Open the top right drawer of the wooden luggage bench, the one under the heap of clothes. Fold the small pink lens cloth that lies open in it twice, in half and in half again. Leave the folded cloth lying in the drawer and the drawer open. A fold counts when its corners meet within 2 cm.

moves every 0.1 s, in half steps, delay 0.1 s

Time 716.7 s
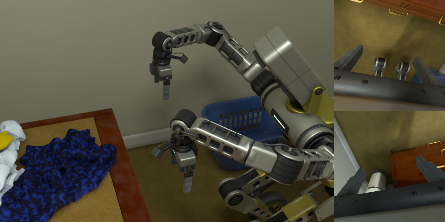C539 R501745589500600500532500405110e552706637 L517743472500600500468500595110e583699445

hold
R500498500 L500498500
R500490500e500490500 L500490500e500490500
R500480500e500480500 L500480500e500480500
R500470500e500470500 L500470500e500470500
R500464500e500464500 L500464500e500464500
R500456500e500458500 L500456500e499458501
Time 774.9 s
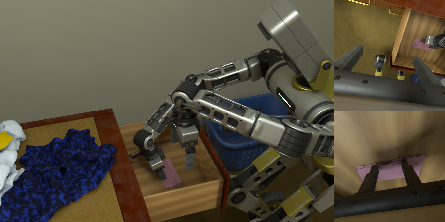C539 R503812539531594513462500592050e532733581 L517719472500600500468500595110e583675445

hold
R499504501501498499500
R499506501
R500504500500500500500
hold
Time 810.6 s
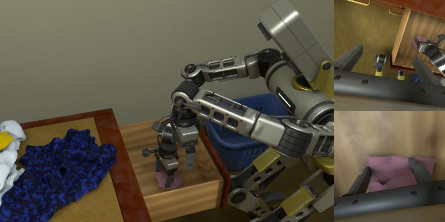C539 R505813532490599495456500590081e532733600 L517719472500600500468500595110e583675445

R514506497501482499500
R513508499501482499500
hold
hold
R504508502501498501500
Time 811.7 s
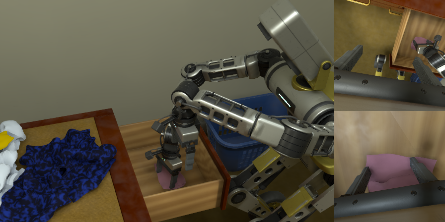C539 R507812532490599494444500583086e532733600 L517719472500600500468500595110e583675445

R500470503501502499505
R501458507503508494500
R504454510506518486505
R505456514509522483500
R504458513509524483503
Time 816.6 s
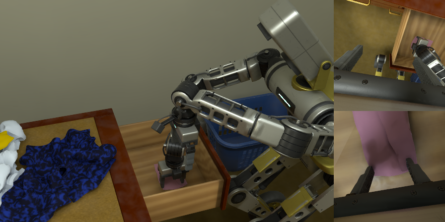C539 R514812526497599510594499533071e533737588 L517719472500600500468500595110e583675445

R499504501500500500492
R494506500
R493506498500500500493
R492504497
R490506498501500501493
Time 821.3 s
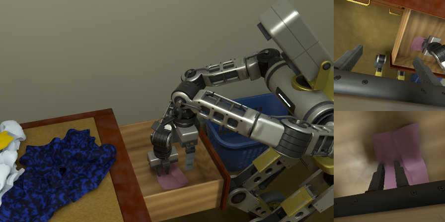C539 R505812538503599512595493532022e533736594 L517719472500600500468500595110e583675445

hold
hold
R499502499501500499500
R499504499
hold
R501506501500500500508
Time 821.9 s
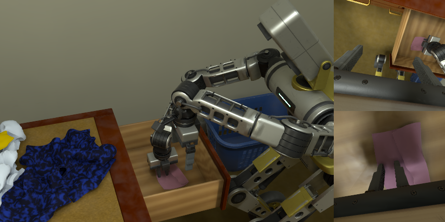C539 R505812538503599512595493532022e532736593 L517719472500600500468500595110e583675445

R503506503499500501500
R507506504500500503516
R510506504
R513506505500500500524
R513506505499500501500
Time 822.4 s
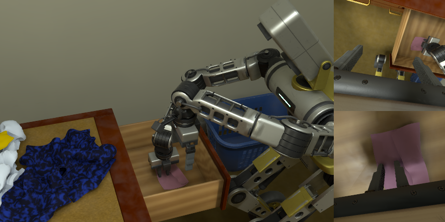C539 R505812538501599512595495532024e533736595 L517719472500600500468500595110e583676445

R508506506501500501508
R511506506
R511508506500500500508
R513508507
R511508506501500499508
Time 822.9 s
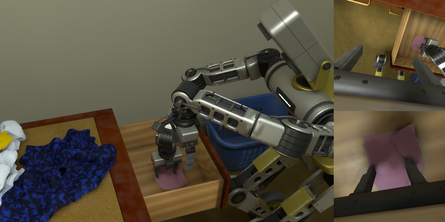C539 R508813539499599510595498532062e533737598 L517719472500600500468500595110e583675445

R513508505
R511508506501500499497
hold
R507508504
hold
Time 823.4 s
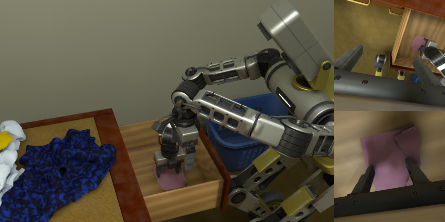C539 R510813539498599510595499532068e533737599 L517719472500600500468500595110e583675445

hold
hold
R504508504502500496503
hold
R503508503503500497497
hold
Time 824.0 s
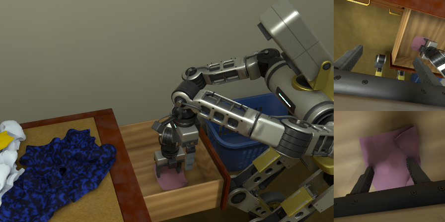C539 R510813539498599510595498532070e533737599 L517719472500600500468500595110e583675445

hold
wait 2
R504508504500500497512
R507506504
R513504505501500499520
R514506506
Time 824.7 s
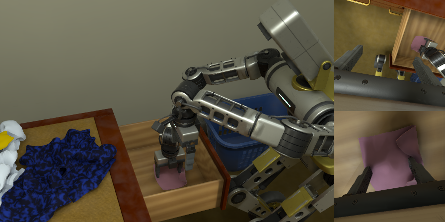C539 R511813540498599510595498532090e533737600 L517719472500600500468500595110e583676445

R513508507501500499509
R513508507
R513508507503500497510
R515508507
R514508506
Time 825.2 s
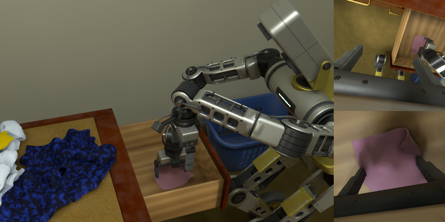C539 R513813540497599510595499532109e534737601 L517719472500600500468500595110e583675445

R511508506
hold
hold
hold
hold
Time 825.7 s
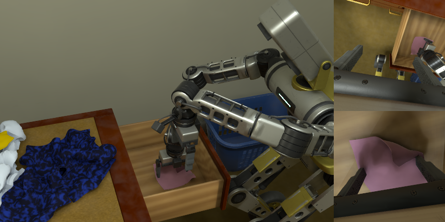C539 R514813541497599510595499532109e534737602 L517719472500600500468500595110e583675445

hold
R504504504
R506496503
R503482503
R500470500500498497490
R499472496501486499485
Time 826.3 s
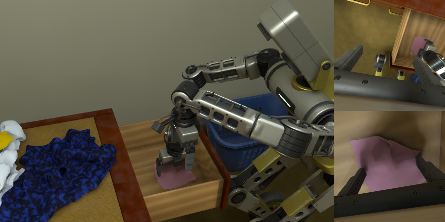C539 R515810541498599511595498532109e534736602 L517719472500600500468500595110e583676445

R497482494501474499470
R496490493501468499500
R496494493503466497484
R496496493503466497500
R496496493502466496484
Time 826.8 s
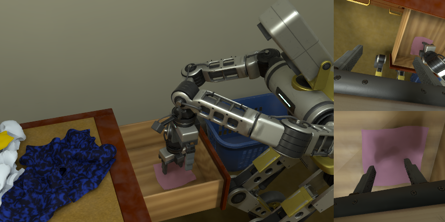C539 R514806539497599512581495558063e532733601 L517719472500600500468500595110e583675445

R495496491502466496500
R495496491501466499484
R496496493501466499500
R496496493503466497488
R496496493503470497500
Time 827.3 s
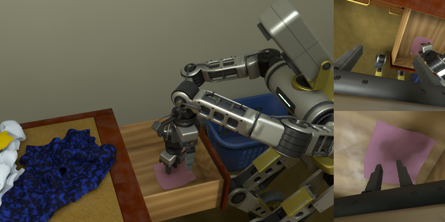C539 R513805537496599512560493580019e532732599 L517719472500600500468500595110e583675445

R496496493501474499497
R497498494500482500500
R497498497500490500500
hold
R500500500
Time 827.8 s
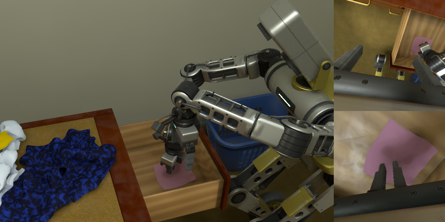C539 R512804536494599513544491589016e531731597 L517719472500600500468500595110e583675445

R500500500500500500500
hold
R500500500
R501500501499496499500e497492500
R503500503499490499506
R503500506499480499500
R504500507497472497506
R506498506496468496500
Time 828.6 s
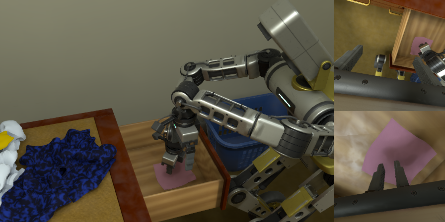C539 R512804537494599511534491594028e531730599 L517719472500600500468500595110e583676445

R504498507496466496506
R505498509496466496500
R505498509496466496505
R505498509496464496500
R505498509496464496506
